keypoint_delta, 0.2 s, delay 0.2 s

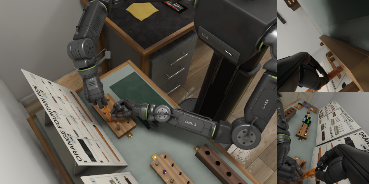R -124 743 488, 11 99 5, 25 2 -97, 9, tips 13 29 104, 20 50 105, 5 51 105, -8 34 52, -17 33 47. L -98 848 495, -90 14 -40, 41 0 -91, 0, tips 13 -35 103, 14 -47 105, 5 -37 58, -8 -34 52, -18 -34 47. Base. Camera 917, 0 81 58, 100 0 0

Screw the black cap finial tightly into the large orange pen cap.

R499500500524498483483501510t501512496i499495498m499494498r500500497l500500498 L496501497501500499501500499t501496499i501506498m500500499l500500500 B500500500
